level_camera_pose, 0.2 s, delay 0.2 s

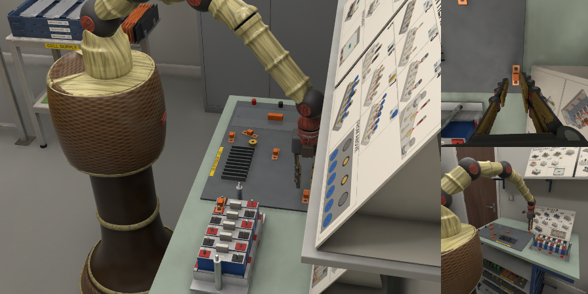R 208 1067 1249, 0 100 0, 99 0 -17, 28. Base. Camera 1136, -3 59 80, 100 4 0
R552767562500600500599500483028 B500500500

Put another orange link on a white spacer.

R553773563499600500598501478028
